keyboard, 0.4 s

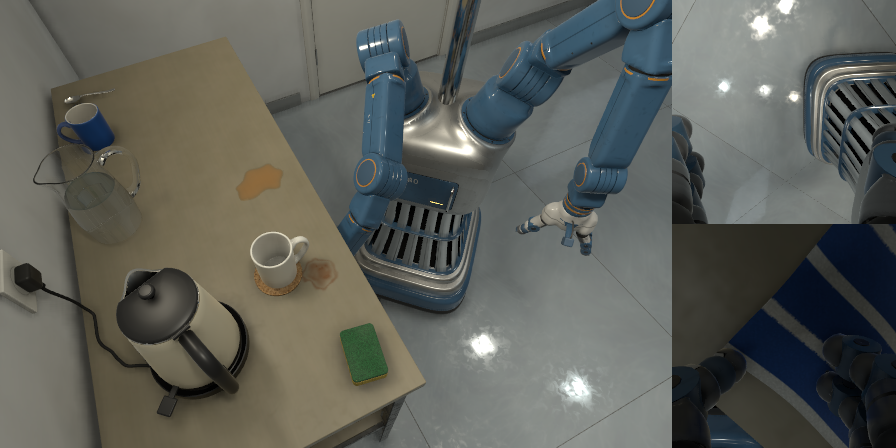R -112 1196 451, -13 97 -20, -95 -7 30, 50, tips 0 -37 117, 16 35 118, -16 35 118. L 482 862 530, 0 100 0, -94 0 33, 115, tips 0 72 116, 15 -71 117, -15 -71 117. Camera 1584, -3 83 56, 100 4 0

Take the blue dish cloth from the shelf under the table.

R> a3 f1 s2 i1 z7
